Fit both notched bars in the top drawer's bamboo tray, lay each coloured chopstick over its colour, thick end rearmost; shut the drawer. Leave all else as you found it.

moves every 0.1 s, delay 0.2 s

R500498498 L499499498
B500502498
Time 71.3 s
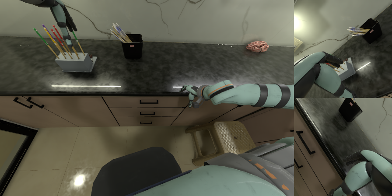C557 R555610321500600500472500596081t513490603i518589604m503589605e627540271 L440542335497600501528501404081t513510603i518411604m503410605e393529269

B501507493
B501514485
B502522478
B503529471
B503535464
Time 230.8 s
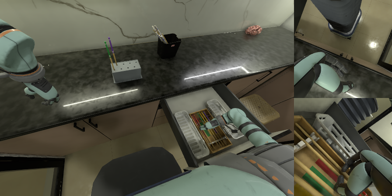C557 R602667296482598502404483476004t514527589i515550590m506536558e621592242 L411577295424565503436424507021t513477604i517444606m503444605e376533250

R492468503502499500500t501500500i500502500m500500501
R477458508504499502500t500502500i500499499m500500503
R466455512507499503500t500502500
R461458516509499504500t500501500i500498500m499500503
R459462517510499505500
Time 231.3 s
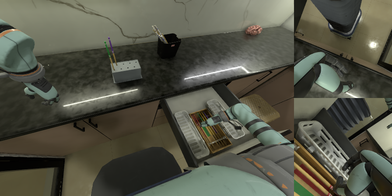C557 R593649299481598508405484473007t514526590i515554592m506536560e625584239 L411577295424565503436424507021t513477604i517444606m503444605e376533250

R457464518511499505500i500499500
R455466518512498506500
R452468517513498506500
R451469517515498507500
R451469518516498507500e486523514
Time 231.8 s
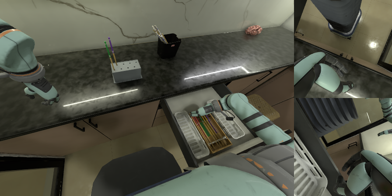C557 R569631310473592528407483467006t514526590i515553592m505536562e624586241 L411577295424565503436424507021t513477604i517444606m503444605e376533250

R450471519516498507500
R450474519517498508500
R449478519518498508500
R448481520519498507500
R447483520519498507500
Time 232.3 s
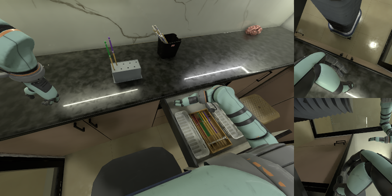C557 R541617322460575552411483458006t514526590i515553592m505536562e615599251 L411577295424565503436424507021t513477604i517444606m503444605e376533250

R446484520519497508500e457532523
R447485521519497508500e453530522
R446486523518498508500e451525522
R446486523518498507500e450520522
R447485522518498506500e449516521
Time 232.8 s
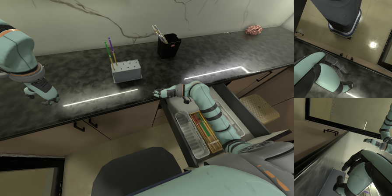C557 R515609333450551570415487449006t514526590i515553592m505536562e598611261 L411577295424565503436424507021t513477604i517444606m503444605e377533250

R447484522517498506500e449511520
R446483521516498507500
R446482520515498506500
R447481521514499505500
R451481520512499505500e465490527
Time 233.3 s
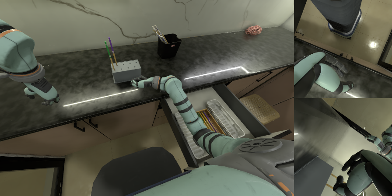C557 R482600348442518579419495442006t514526590i515553592m505536562e567618275 L411577295424565503436424507021t513477604i517444606m503444605e377533249

R458483516510499504500e476486527
R469486512508499502500e485486524
R479489508505500501500e490488518
R488493504502500501500
R495496501
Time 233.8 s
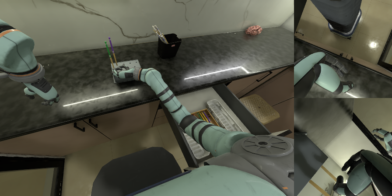C557 R462591357440501580420500440006t514526590i515553592m505536562e555612288 L411577295424565503436424507021t513477604i517444606m503444605e377533249

hold
hold
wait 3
R502498498
hold
hold
